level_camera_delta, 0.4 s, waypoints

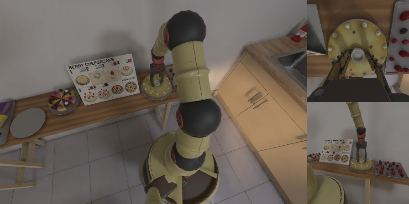R 29 793 625, 0 100 0, 95 0 30, 60. Base. Camera 865, 0 87 49, 100 0 0

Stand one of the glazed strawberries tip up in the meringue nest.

R503473506500500500481 B500500500
